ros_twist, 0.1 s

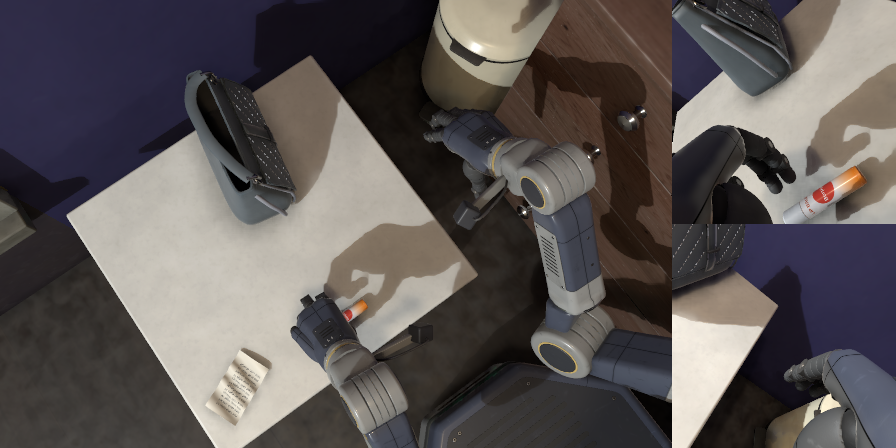R 583 -120 634, 0 0 -100, 100 0 0, 96, tips 15 -12 123, 21 106 124, 4 106 125, -13 107 122, -28 104 102. L 501 167 537, 0 0 -100, -100 0 0, 36, tips 15 -21 124, 24 -73 125, 6 -72 125, -10 -40 66, -21 -39 60. Camera 436 203 1610, 18 -12 -98, -58 -81 0

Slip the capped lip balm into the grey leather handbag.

right_twist: {linear: {x: 0.000, y: 0.000, z: 0.000}, angular: {x: 0.00, y: 0.00, z: 0.00}}
right_gripper: {position: 0.096}
right_thumb: {thumb_x: 0.000, thumb_y: 0.000, thumb_z: 0.000}
right_index: {index_x: 0.000, index_y: 0.000, index_z: 0.000}
right_middle: {middle_x: 0.000, middle_y: 0.000, middle_z: 0.000}
right_ring: {ring_x: 0.000, ring_y: 0.000, ring_z: 0.000}
right_little: {little_x: 0.000, little_y: 0.000, little_z: 0.000}
left_twist: {linear: {x: -0.006, y: 0.002, z: -0.029}, angular: {x: 0.00, y: 0.00, z: 0.00}}
left_gripper: {position: 0.036}
left_thumb: {thumb_x: 0.000, thumb_y: 0.000, thumb_z: 0.000}
left_index: {index_x: 0.000, index_y: 0.000, index_z: 0.000}
left_middle: {middle_x: 0.000, middle_y: 0.000, middle_z: 0.000}
left_ring: {ring_x: 0.000, ring_y: 0.000, ring_z: 0.000}
left_little: {little_x: 0.000, little_y: 0.000, little_z: 0.000}
